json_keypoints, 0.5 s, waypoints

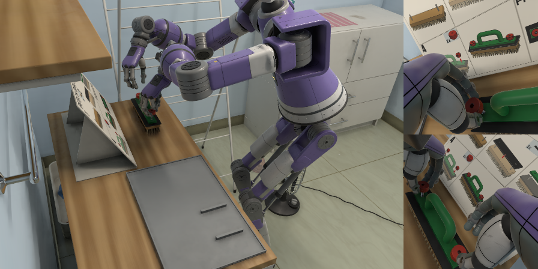R 536 -123 121, -13 11 -99, 62 79 0, 36, tips 15 21 124, 24 72 125, 6 72 125, -10 40 67. L 488 31 88, 0 1 -100, -74 -67 -1, 19, tips 15 -29 124, 24 -64 125, 7 -63 126, -10 -43 56. Base. Camera 484 1176 791, -13 -81 -58, -99 13 4
{"right": {"points": [552.1, -135.9, 238.9, 518.9, -145.0, 120.6, 553.6, -100.8, 120.8], "thumb": [15.2, 20.9, 124.0], "index": [23.7, 71.9, 125.1], "middle": [6.0, 72.3, 125.0], "ring": [-9.9, 40.3, 66.5]}, "left": {"points": [488.0, 29.8, 207.7, 473.9, 17.8, 87.5, 502.8, 44.1, 87.8], "thumb": [15.0, -29.4, 124.2], "index": [23.8, -63.9, 124.9], "middle": [6.9, -63.2, 125.9], "ring": [-10.1, -43.2, 56.1]}, "base": [0.0, 0.0, 0.000]}

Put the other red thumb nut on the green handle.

{"right": {"points": [552.0, -135.4, 239.0, 518.7, -144.5, 120.7, 553.5, -100.2, 120.9], "thumb": [15.3, 20.9, 123.9], "index": [23.7, 72.4, 124.8], "middle": [6.0, 72.2, 124.8], "ring": [-9.9, 40.3, 66.6]}, "left": {"points": [490.5, 27.5, 199.6, 481.3, 22.5, 79.5, 499.3, 38.9, 79.9], "thumb": [16.2, -43.3, 120.2], "index": [22.8, -58.4, 123.4], "middle": [6.6, -55.9, 123.3], "ring": [-10.0, -43.2, 56.0]}, "base": [-0.1, 0.0, 0.000]}
